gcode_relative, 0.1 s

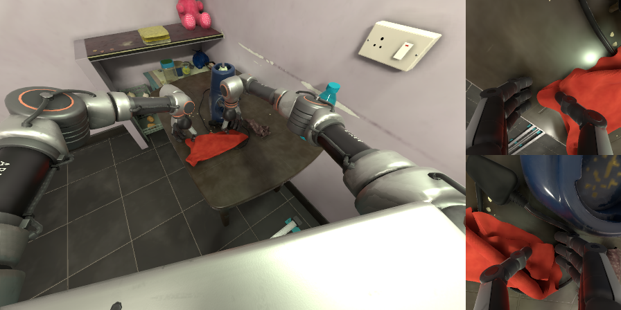R 708 -136 18, 1 0 -100, 58 -82 0, 37, tips 0 -28 144, 23 27 147, 0 27 147, -23 27 147. L 695 94 18, 1 -1 -100, -49 -87 0, 37, tips 0 28 145, 23 -27 147, 0 -27 147, -23 -27 147. Base. Head -12 53. Camera 120 -16 597, 58 -13 -80, -21 -98 0

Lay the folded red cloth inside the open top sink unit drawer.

T1 G91 G1 X-0.6 Y-0.1 Z0.4 A0.0 B0.0 C0.0 S33.8
T1 M100 (thumb) 0.0 4.5 0.7
T1 M100 (index) 0.0 -4.5 -0.1
T1 M100 (middle) 0.0 -4.4 -0.3
T1 M100 (ring) 0.0 -5.4 -0.1
T2 G91 G1 X0.0 Y0.0 Z0.0 A0.0 B0.0 C0.0 S32.7
T2 M100 (thumb) 0.0 -4.1 -0.2
T2 M100 (index) 0.0 4.1 0.1
T2 M100 (middle) 0.0 5.1 -0.2
T2 M100 (ring) 0.0 4.1 0.0
